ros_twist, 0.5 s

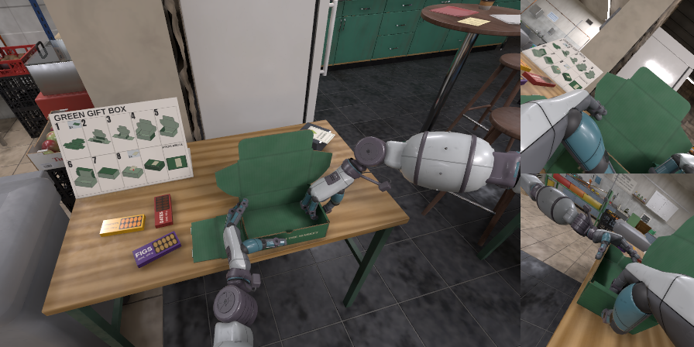R 717 -120 820, 1 6 -100, 9 99 6, 3, tips 21 50 150, 29 73 153, 6 74 152. L 725 77 854, 58 -81 -12, -80 -53 -27, 119, tips 21 37 141, 30 -128 154, 9 -126 158. Base. Camera 243 205 1505, 71 -20 -68, -28 -96 -1

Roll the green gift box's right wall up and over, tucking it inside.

right_twist: {linear: {x: 0.001, y: 0.004, z: -0.012}, angular: {x: -0.30, y: 0.02, z: -0.01}}
right_gripper: {position: 0.000}
right_thumb: {thumb_x: 0.000, thumb_y: 0.000, thumb_z: 0.000}
right_index: {index_x: 0.000, index_y: 0.000, index_z: 0.000}
right_middle: {middle_x: 0.000, middle_y: 0.000, middle_z: 0.000}
left_twist: {linear: {x: 0.000, y: 0.000, z: 0.000}, angular: {x: 0.00, y: 0.00, z: 0.00}}
left_gripper: {position: 0.119}
left_thumb: {thumb_x: 0.000, thumb_y: 0.000, thumb_z: 0.000}
left_index: {index_x: 0.000, index_y: 0.000, index_z: 0.000}
left_middle: {middle_x: -0.008, middle_y: -0.013, middle_z: -0.011}
cmd_vel: {linear: {x: 0.000, y: 0.000}, angular: {z: 0.000}}
